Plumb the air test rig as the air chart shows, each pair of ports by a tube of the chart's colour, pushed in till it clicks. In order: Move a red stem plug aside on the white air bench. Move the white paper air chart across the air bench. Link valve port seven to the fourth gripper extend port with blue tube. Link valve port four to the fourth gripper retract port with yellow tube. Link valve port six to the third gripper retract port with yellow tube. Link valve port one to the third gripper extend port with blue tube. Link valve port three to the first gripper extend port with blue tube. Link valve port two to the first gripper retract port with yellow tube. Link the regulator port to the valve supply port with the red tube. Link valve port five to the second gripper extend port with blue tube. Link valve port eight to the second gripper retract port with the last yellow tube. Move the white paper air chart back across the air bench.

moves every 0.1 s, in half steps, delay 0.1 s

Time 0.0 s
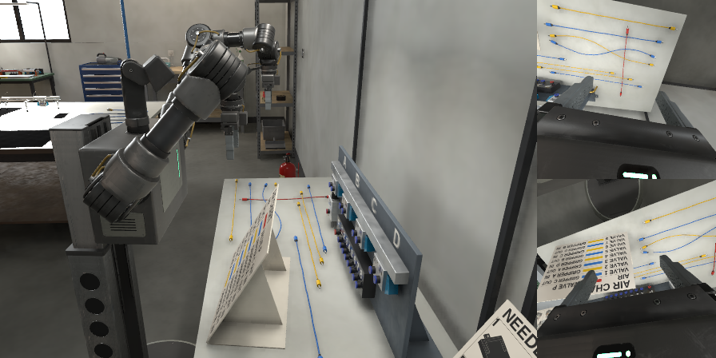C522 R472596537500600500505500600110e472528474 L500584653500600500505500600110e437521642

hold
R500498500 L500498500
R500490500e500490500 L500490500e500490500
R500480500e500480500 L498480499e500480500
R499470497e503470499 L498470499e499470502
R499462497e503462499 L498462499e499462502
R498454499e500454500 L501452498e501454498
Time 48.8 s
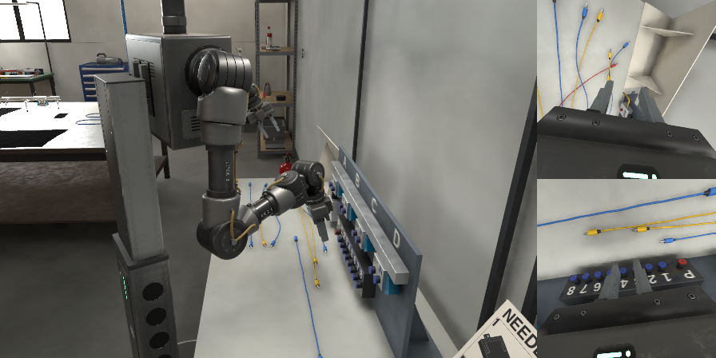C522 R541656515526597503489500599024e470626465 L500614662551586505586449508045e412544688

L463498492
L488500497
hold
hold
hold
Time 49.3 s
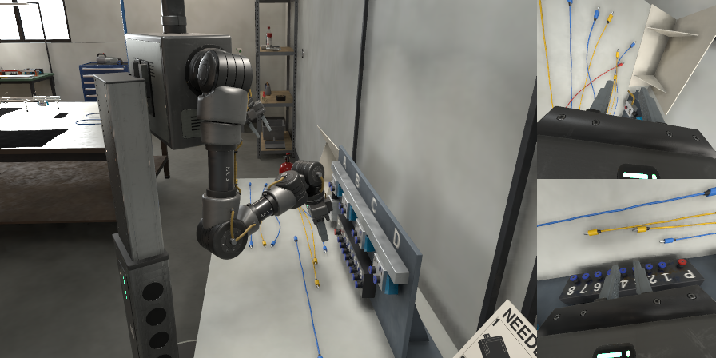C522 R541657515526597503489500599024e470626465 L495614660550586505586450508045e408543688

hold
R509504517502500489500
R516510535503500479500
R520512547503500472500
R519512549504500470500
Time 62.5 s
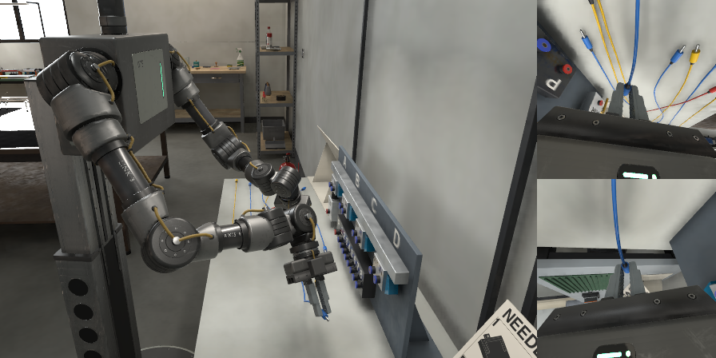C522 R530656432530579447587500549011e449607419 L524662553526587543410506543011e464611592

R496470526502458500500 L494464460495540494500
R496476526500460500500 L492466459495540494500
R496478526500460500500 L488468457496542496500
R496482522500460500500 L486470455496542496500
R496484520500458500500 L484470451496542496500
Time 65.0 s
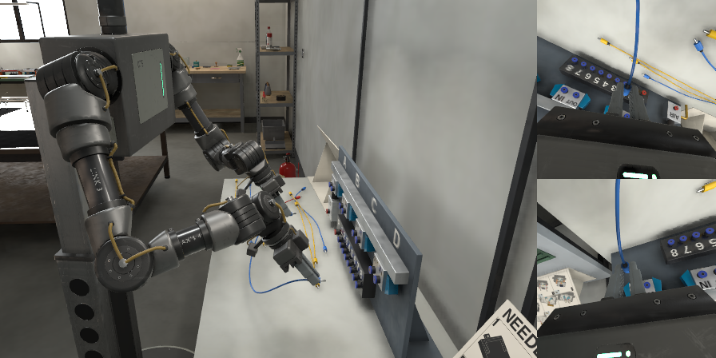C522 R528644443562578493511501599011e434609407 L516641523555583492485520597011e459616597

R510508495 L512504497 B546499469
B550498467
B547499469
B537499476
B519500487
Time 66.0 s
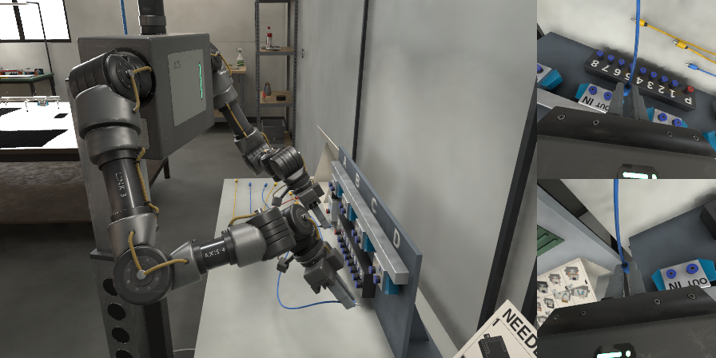C522 R543645424560578486522501597011e445609398 L541641504553583485497519598011e492616584

hold
hold
hold
hold
hold
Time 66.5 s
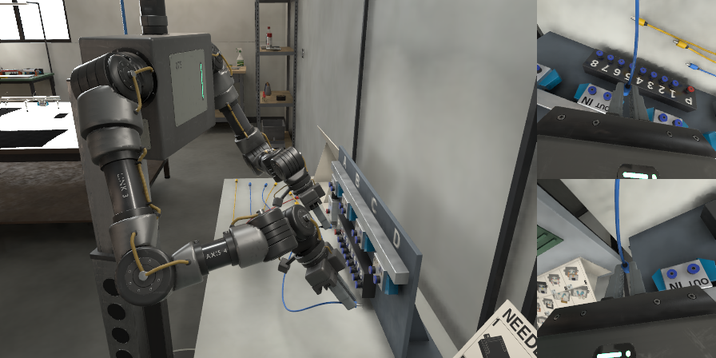C522 R544645424560579486522501598011e445609399 L541641504553584485496519598011e492616584

hold
hold
hold
hold
hold
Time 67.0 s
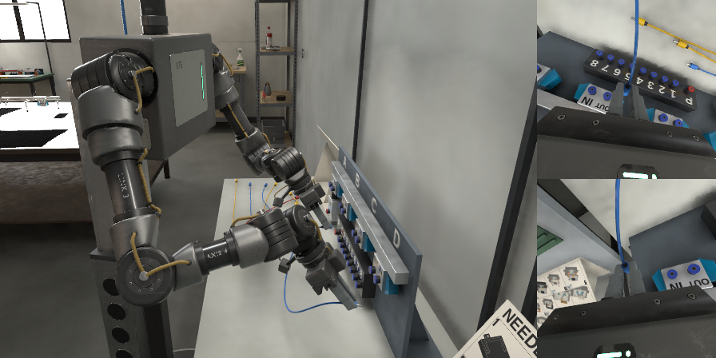C522 R544645424560579486522501598011e445609399 L541641504553584485496519598011e492616584

hold
hold
hold
hold
hold
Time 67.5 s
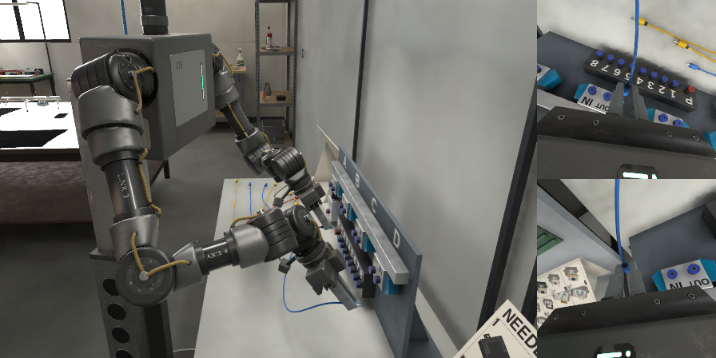C522 R544645424560579486522500598011e445609399 L541642504553584486496519598011e492616584

R503494522500494502500 L503520485494500501500
R506490546501488506500 L507544466490500502500
R511484567502482508500 L513564450484502503500
R516484579501478506500 L522570444482502502500
R515484585500476502500 L522578442482502500500
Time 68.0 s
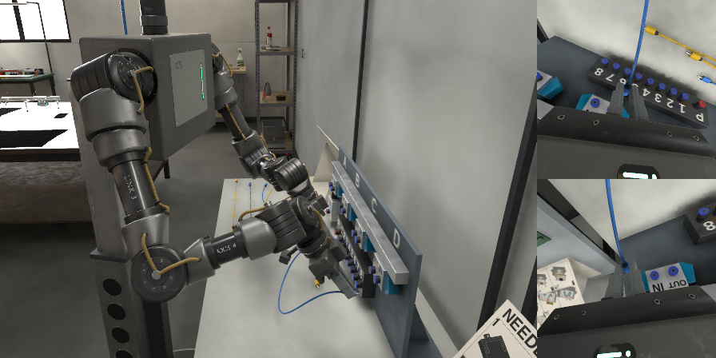C522 R546642435559581493511500599011e452612409 L544653496551583478496528596011e487619579

R512488583500478498500 L518576445483500498500
R512494571501482496500 L512572452487500497500
R509500559501486496500 L505562460489500498500
R509506539501492496500 L506546472491500498500
R509508523 L504530483
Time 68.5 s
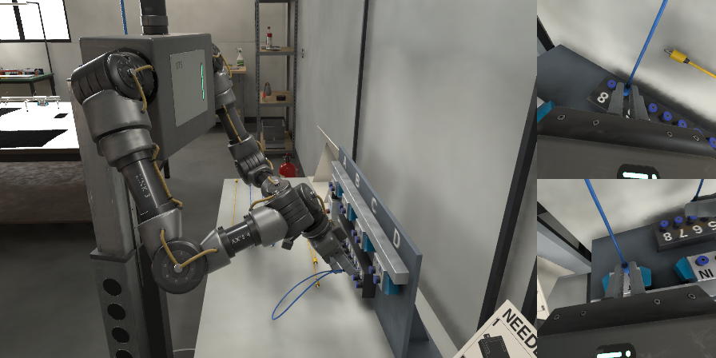C522 R549641451561579502497500600011e456613414 L547669485552580470497538593011e485620571

R508506508 L505516493
L503506495498500500500
L502502498
R500500500
hold
hold
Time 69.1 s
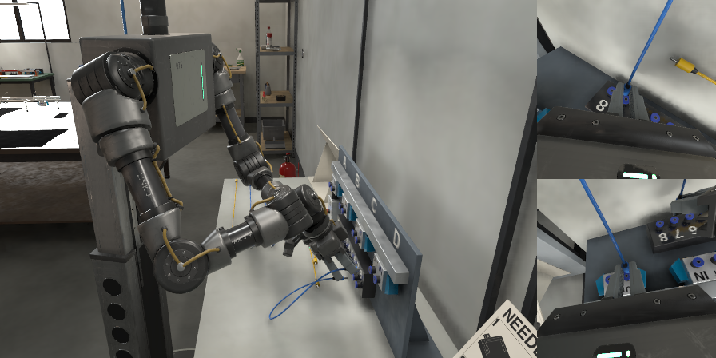C522 R550642453561579502497500600011e457612413 L548671483552579468497539592011e485620570

R506500492500498500500 L506504507e508498506
R513498487e510490488 L513506511500502502500
R518498488 L517504511
R518500496 L515500505
R519500502 L517500502
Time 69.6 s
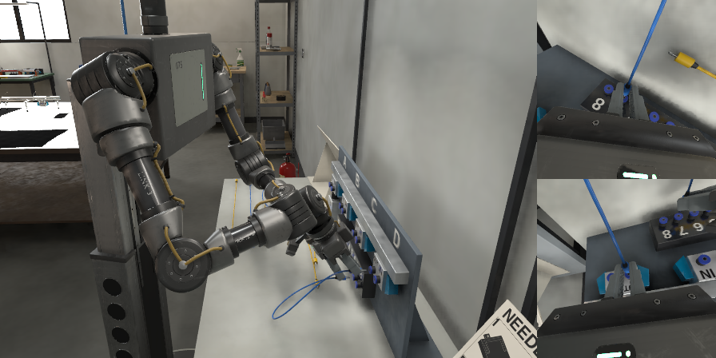C522 R553642451561579503496500600011e459610411 L551672485551580468497539592011e486619571

R521498503 L521498501
R523498501 L523500501
R525500501 L525500501
R529500502 L529500502
R531500501 L531500501
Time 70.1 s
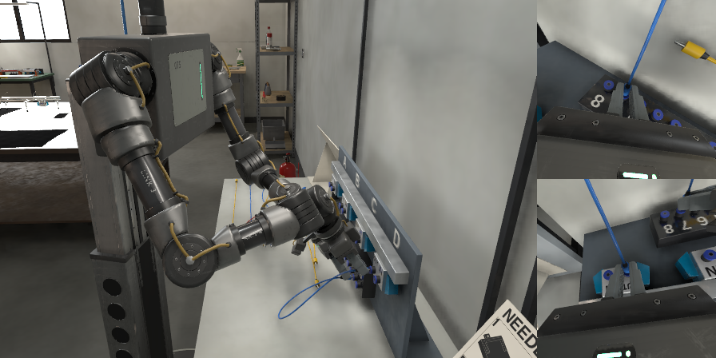C522 R557642451561579502496500600011e463609413 L554672485551580468497538592011e487619569

hold
hold
L520500500
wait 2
R508500500 L508500500
R498500500 L498500500
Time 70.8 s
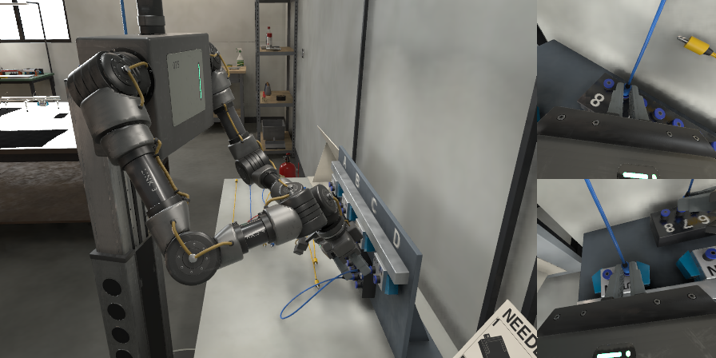C522 R557642451560580502496500600011e463609413 L555672485550580468497538592011e488618568

R496500501 L496500501
R496500501 L496500501
hold
hold
R498500500500500500514 L496500501500500500514
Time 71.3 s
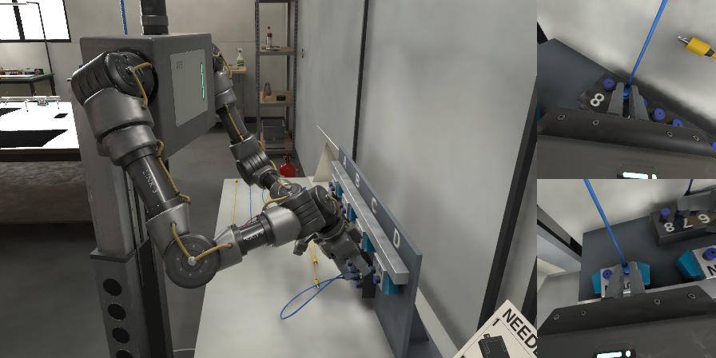C522 R557642451561579503496500600011e462609412 L555672485551580468497539592011e487619569

R496500501500500500512 L496500501500500500512
hold
hold
hold
hold
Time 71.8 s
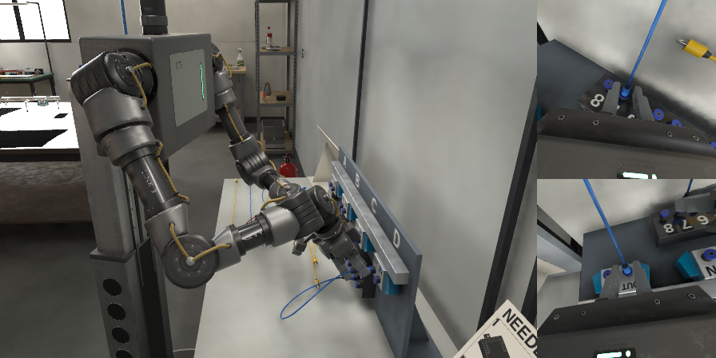C522 R556642451561579503496500600023e462609412 L554672485551580468497539592023e487619569

hold
hold
hold
hold
Re489516523
Re476532548
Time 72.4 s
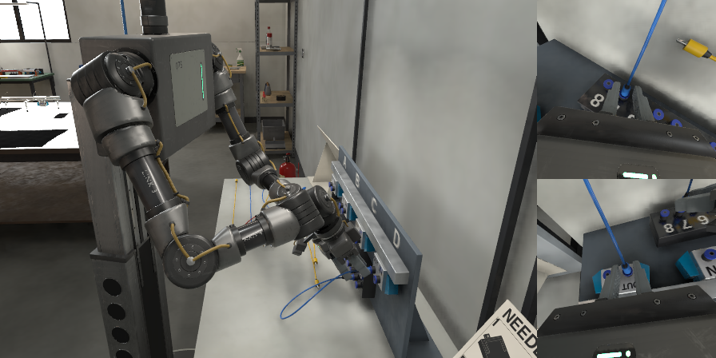C522 R557642451561579503496500600023e461610413 L555672485551580468497539592023e487619569

R500500502e469540564
Re470536566
Re471532564
Re473528561
R498498498e476522557 L500498500
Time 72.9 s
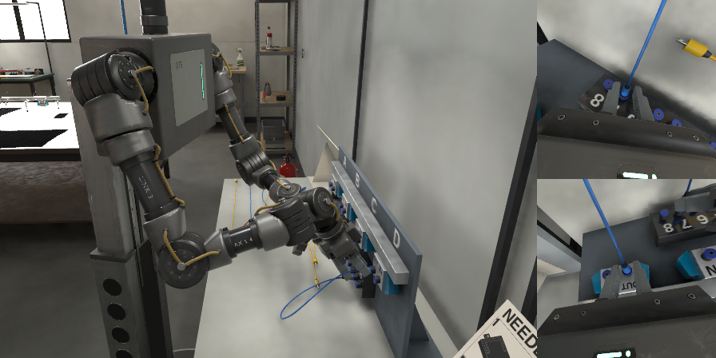C522 R557642451561579503496499600023e454619430 L555672485551580468497539592023e487619569

R492484500e483516551 L493484506
R481468498e488512548 L487470515
R460466486498510502500e479512542 L479462525
R436478471500520508500 L472464533
R419488461500528510500 L469470536
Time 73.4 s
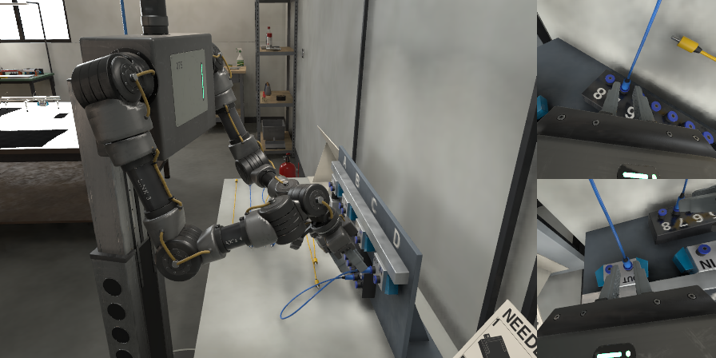C522 R551637449560580500500500600023e448623443 L552666489551580468497539592023e485620575

R414490456500530508500 L469472536
R423494460499526506500 L474476532
R440496468499520506500 L479482527
R467498481501512504500 L489490515
R488500492500506502500
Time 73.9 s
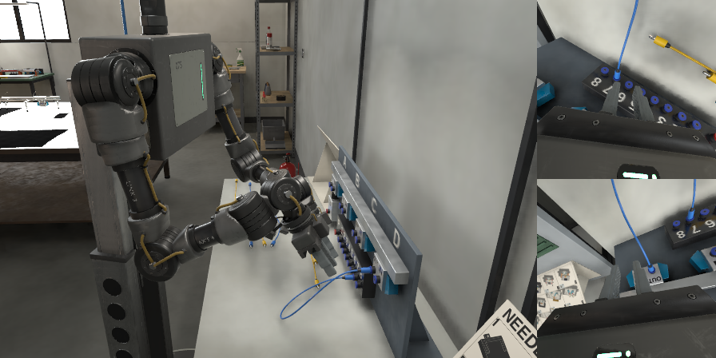C522 R533635440554583489520500598023e437626445 L545660497551579468497539592023e481621583

hold
hold
hold
L498500500 B498500503
B492500514
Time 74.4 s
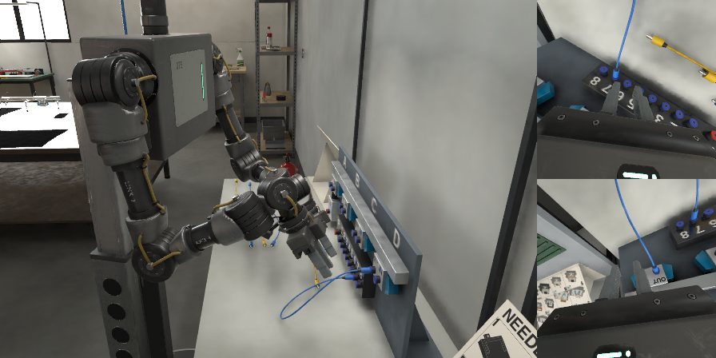C522 R533635440554584489521500598023e437626444 L545660497551580468497539592023e480621583

B484500532
B475499549
R495496505 L495496505 B468498563
R495496507 B464498570
L496498504 B463497570
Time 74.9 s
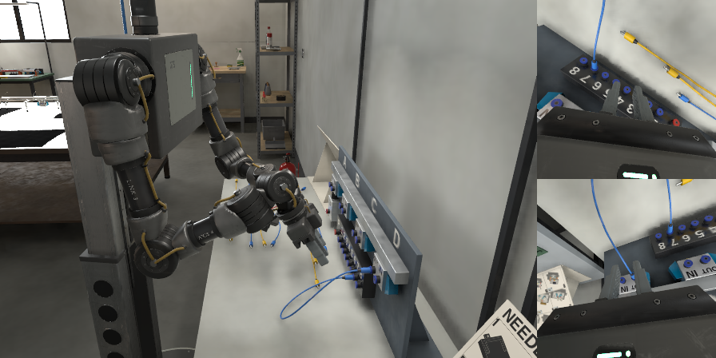C522 R531636460555584497506500600023e436626451 L535660518556580476483539591023e454621595

B465497568
B469498560
L502500496 B475498546
B483499531
R503502496 B491499515
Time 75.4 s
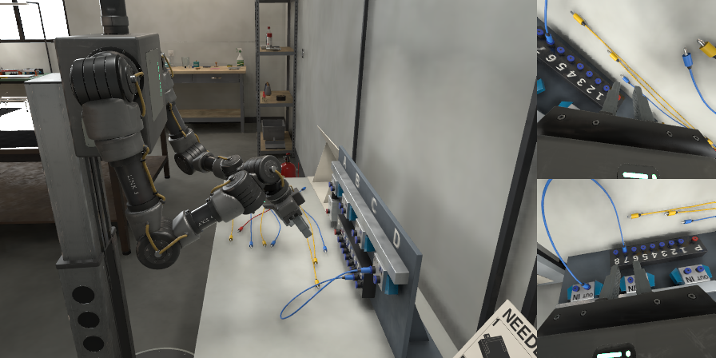C522 R524635488554583508485500599023e434626457 L515660546560579488464539585023e422621603

R503502494 L505502497
hold
hold
hold
L498498500
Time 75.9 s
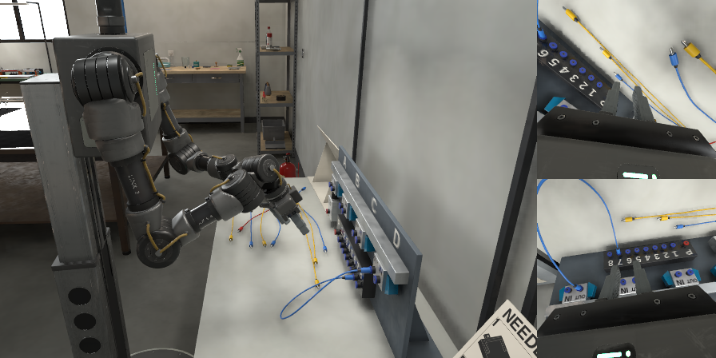C522 R524636489554584509483500599023e433626458 L514660547560580489463539584023e422621603

hold
hold
hold
R502504500502510502500 B500500500
R502506500504522503500
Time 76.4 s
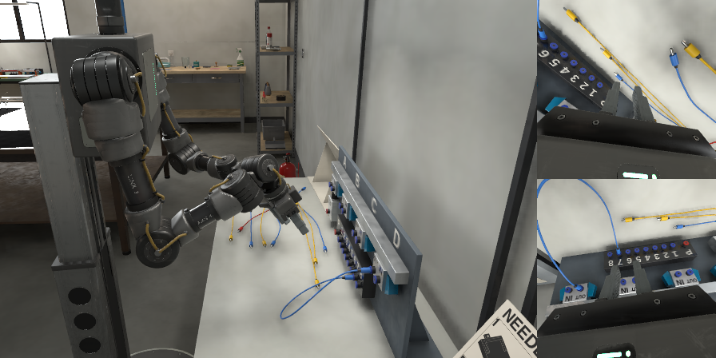C522 R523636489554584509484500599023e433626457 L514660546560580489463539584023e422621603

R504510499503532505500
R505514497505536507500
R506516499505536507500
R506516501505538507500
R508518503505538507500
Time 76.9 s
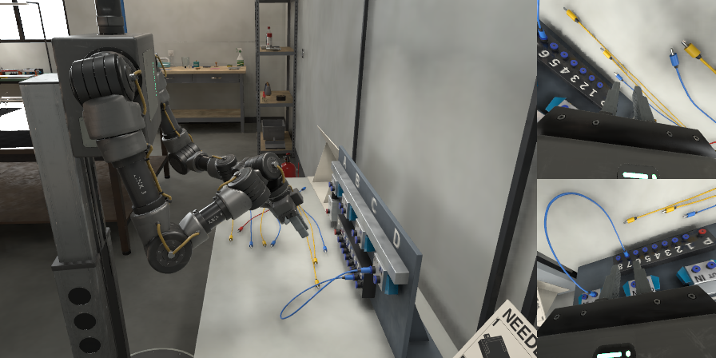C522 R525639489551586497512496599023e444622447 L514660546560580489463539584023e422621603

R509524506505538507500
R513532508505538507500
R515538508505538505500
R516546513505538507500
R518550513505538507500
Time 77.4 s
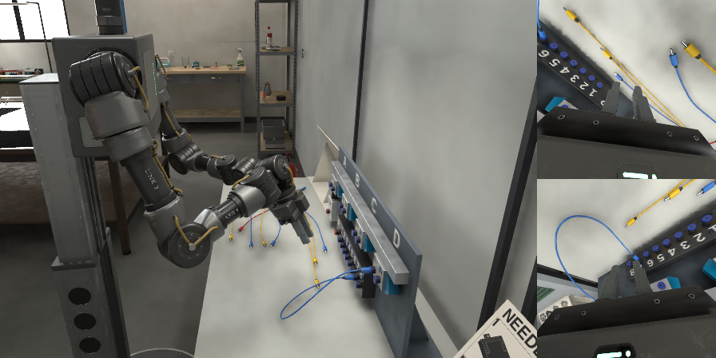C522 R527646491544589485544494589023e454619446 L514660547560580489463539584023e422621603

R518550515505536507500
R516548515505536505500
R514546514505538505500
R512542512505538505500
R512540512505538505500
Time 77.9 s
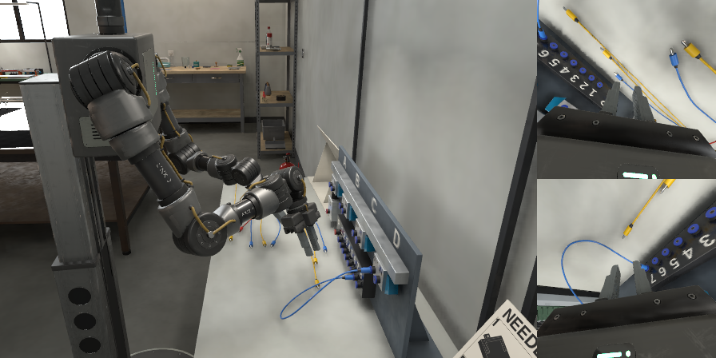C522 R532658494532592476571493570023e461615453 L514660547560580489463539584023e422621603

R510538512505538505500
R509536509505538507500
R507532509505536507500
R507532507505538505500
R505532507505538505500
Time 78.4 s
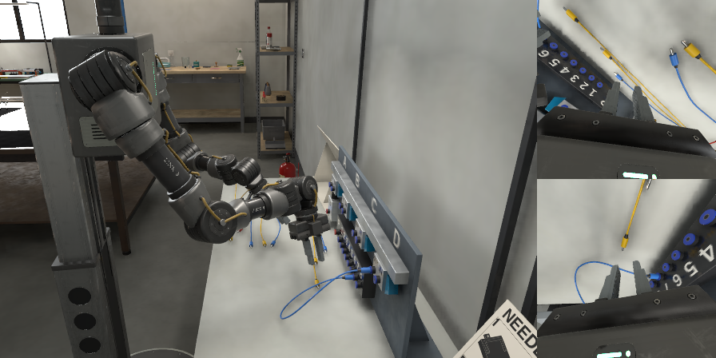C522 R534668497518594471590496543023e466613462 L514660547560580489463539584023e422621603

R503530505505538505500
R501528504505536505500
R499524504503534505500
R500520502503530505500
R498514502504524503500
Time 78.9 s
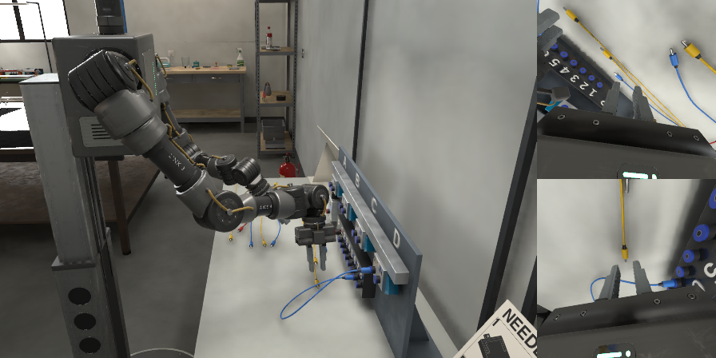C522 R535675498505596471599499513023e469609471 L514660547560580489463539584023e422621603

R500510500502516502500
hold
R500502500500502500500
hold
hold
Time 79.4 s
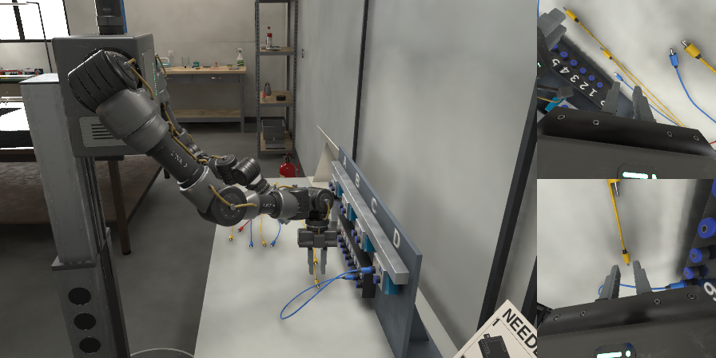C522 R535677498501596472600500503023e470608472 L514660547560580489463539584023e422621603

hold
R500512498500502500500
R500526498
R502534500
R502534500
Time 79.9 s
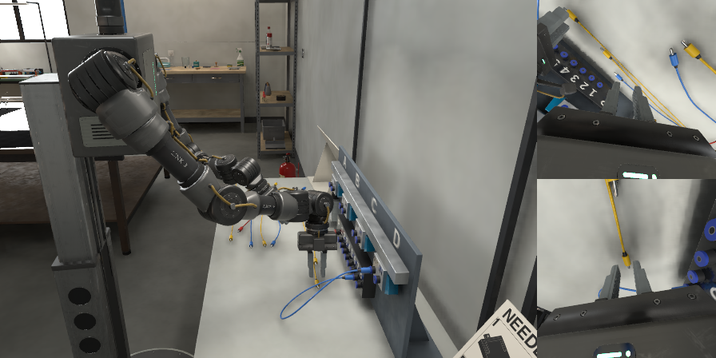C522 R535681497500596472600500502023e470607474 L514660547560580489463539584023e422621603

R500528500
R500520500
R500510502
hold
hold
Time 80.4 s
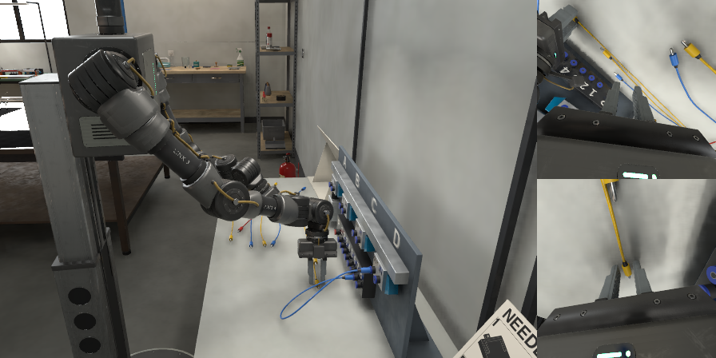C522 R535685498501596472600500502023e472606476 L514660547560580489463539584023e422621603

hold
R498500498502500500476
hold
hold
hold
hold
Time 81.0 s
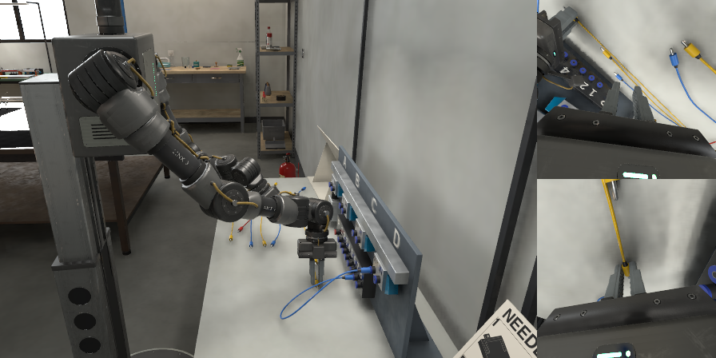C522 R535685497500596473600500502011e471607475 L514660547560580489463539584023e422621603

hold
R502488500
R500478500
R492478499498498500500
R480484497498496500500
R463480492498492500500
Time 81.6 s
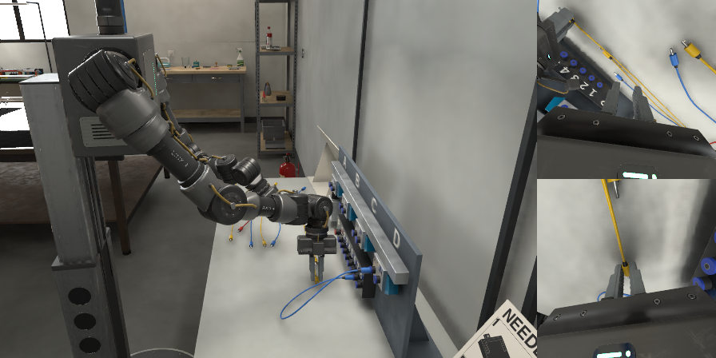C522 R533682497501596472600500504011e469609473 L514660547560580489463539584023e422621603

R450472486498488502500
R434472479496482501500
R423478473494476501500
R420486467494472499500
R425492464494470499500
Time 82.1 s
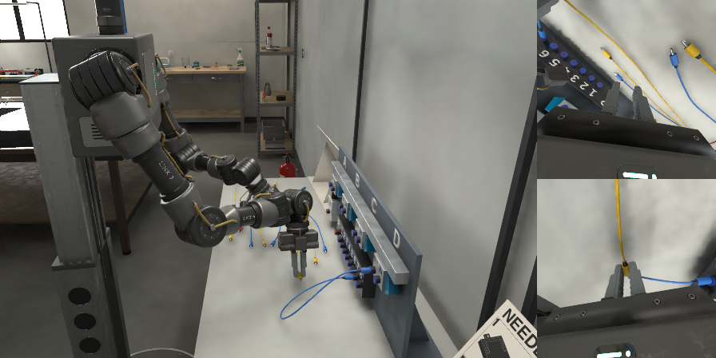C522 R518676492507595470598499520011e455619458 L514660547560580489463539584023e422621603

R432496459494468499500
R438498456492468499500e448516435
R443498452492470499500
R447498449492470499500
R450500445494470499500
